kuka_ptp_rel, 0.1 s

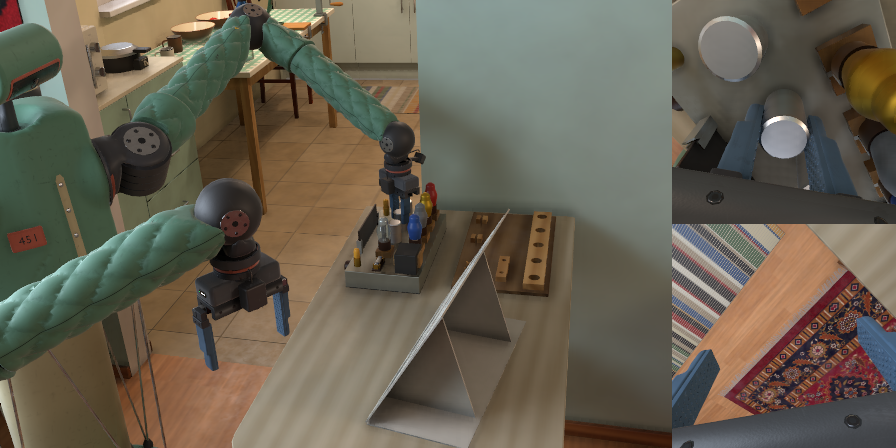R joints 89 17 -70 88 -92 110 -110, 797 68 330, 0 0 -100, 0 100 0, 110. L joints 54 126 -84 116 99 -60 -108, 267 831 82, 0 0 -100, 99 -10 0, 32. Torso joints 579. Base. Camera 1647 -378 972, -73 53 -44, 62 78 -8

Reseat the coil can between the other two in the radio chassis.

L: PTP_REL {A1 -0.04, A2 0.00, A3 0.03, A4 0.02, A5 0.00, A6 -0.07, A7 -0.03}
L: GRIP(46.5)
